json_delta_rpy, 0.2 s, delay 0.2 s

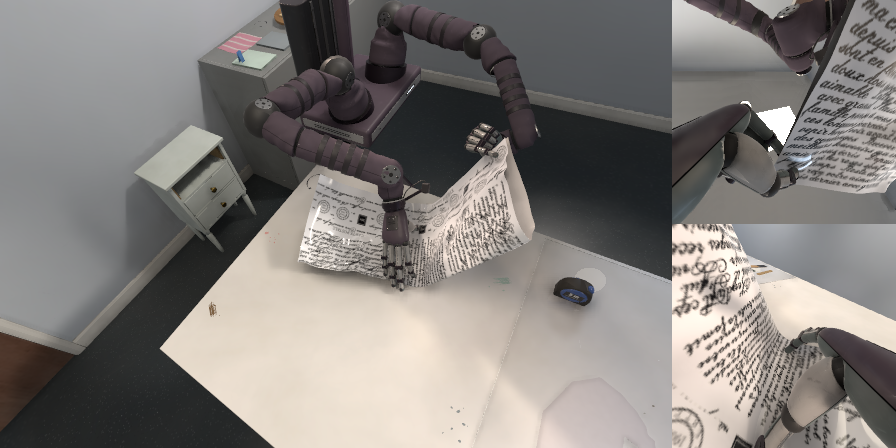R 503 -533 902, 36 7 -93, 31 -95 5, 114, tips 18 -44 126, 21 116 138, 4 171 116, -18 161 111, -41 136 96. L 605 -343 1164, 48 -71 52, 87 31 -37, 0, tips 14 -30 141, 15 -44 142, 7 -37 66, -9 -37 58, -23 -36 52. Camera 664 -994 1754, -40 42 -81, 83 54 -13

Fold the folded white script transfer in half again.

{"right": {"position": {"x": 1.9, "y": 0.0, "z": 0.3}, "index": {"index_x": 1.9, "index_y": -5.4, "index_z": 3.1}}, "left": {"position": {"x": -1.8, "y": -1.0, "z": 1.8}, "rotation": {"roll": 0.4, "pitch": -0.3, "yaw": 0.0}}}
